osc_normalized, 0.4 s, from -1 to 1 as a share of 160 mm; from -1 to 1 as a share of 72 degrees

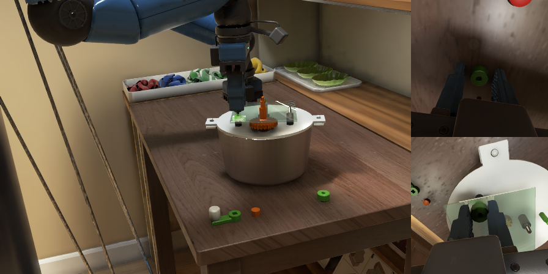R 399 -100 170, -1 0 -100, 41 91 0, 23. L 498 167 19, 0 0 -100, -100 -2 0, 37. Base. Camera 129 -961 447, 21 91 -36, 96 -25 -8

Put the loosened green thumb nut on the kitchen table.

[-0.005, -0.003, 0.013, 0.001, -0.005, 0.378, 0.72, 0.000, 0.000, 0.000, 0.000, 0.000, 0.000, 0.22, 0.000, 0.000, 0.000]
